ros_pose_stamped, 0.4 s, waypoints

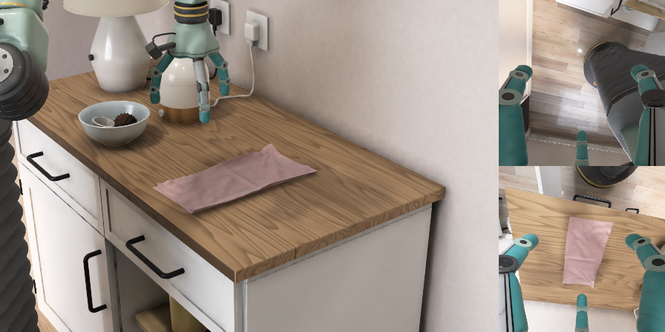R 294 -446 208, 1 0 -100, 90 43 1, 133, tips 0 -74 147, 64 37 147, -64 37 147. L 331 149 297, 0 0 -100, 0 -100 0, 142, tips 0 82 147, 71 -41 147, -71 -41 147. Camera -1073 -762 757, 89 14 -44, 15 -99 0
right_pose: {position: {x: 0.2943, y: -0.4464, z: 0.2077}, orientation: {x: 0.535, y: 0.845, z: 0.001, w: 0.004}}
right_gripper: {position: 0.1326}
right_thumb: {thumb_x: 0.0000, thumb_y: -0.0741, thumb_z: 0.1469}
right_index: {index_x: 0.0644, index_y: 0.0374, index_z: 0.1471}
right_middle: {middle_x: -0.0644, middle_y: 0.0373, middle_z: 0.1468}
left_pose: {position: {x: 0.3305, y: 0.1490, z: 0.2974}, orientation: {x: 1.000, y: 0.000, z: -0.001, w: 0.000}}
left_gripper: {position: 0.1421}
left_thumb: {thumb_x: 0.0000, thumb_y: 0.0820, thumb_z: 0.1466}
left_index: {index_x: 0.0711, index_y: -0.0410, index_z: 0.1465}
left_middle: {middle_x: -0.0711, middle_y: -0.0410, middle_z: 0.1465}

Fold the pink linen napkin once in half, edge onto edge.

right_pose: {position: {x: 0.2917, y: -0.4448, z: 0.2097}, orientation: {x: 0.535, y: 0.845, z: 0.001, w: 0.001}}
right_gripper: {position: 0.1325}
right_thumb: {thumb_x: 0.0000, thumb_y: -0.0742, thumb_z: 0.1469}
right_index: {index_x: 0.0643, index_y: 0.0374, index_z: 0.1471}
right_middle: {middle_x: -0.0644, middle_y: 0.0372, middle_z: 0.1469}
left_pose: {position: {x: 0.3310, y: 0.1484, z: 0.2975}, orientation: {x: 1.000, y: 0.000, z: 0.000, w: 0.000}}
